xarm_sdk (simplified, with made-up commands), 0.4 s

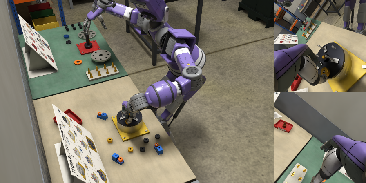R 422 -156 331, 0 0 -100, 100 0 0, 96, tips 15 -12 123, 21 106 124, 4 106 125, -13 107 122. L 471 399 103, 25 -5 -97, 18 98 0, 14, tips 17 -27 124, 15 -68 125, 6 -45 63, -10 -44 56. Base. Camera 887 1447 1211, -32 -70 -64, -90 43 -2
right.set_servo_cartesian([422.1, -155.7, 331.0, -179.9, 0.1, 90.0])
right.set_gripper_position(850)
right.move_thumb(14.9, -11.9, 123.1)
right.move_index(21.1, 105.6, 124.2)
right.move_middle(3.9, 106.2, 125.3)
right.move_ring(-12.6, 106.7, 121.6)
left.set_servo_cartesian([471.2, 399.2, 103.0, -179.9, 14.7, 169.7])
left.set_gripper_position(128)
left.move_thumb(17.1, -27.1, 124.4)
left.move_index(14.8, -67.7, 125.4)
left.move_middle(6.4, -45.4, 62.9)
left.move_ring(-10.0, -43.5, 55.9)
base.move(0.0, 0.0, 0.0)

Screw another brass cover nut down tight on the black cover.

right.set_servo_cartesian([421.9, -155.8, 331.1, -179.9, 0.1, 90.0])
left.set_servo_cartesian([476.9, 418.8, 143.0, -180.0, 14.7, 191.0])
left.set_gripper_position(180)
left.move_thumb(15.0, -22.4, 124.5)
left.move_index(14.8, -70.6, 125.4)
left.move_middle(6.4, -43.5, 71.6)
left.move_ring(-10.0, -40.2, 64.0)
base.move(-0.1, 0.0, 0.0)
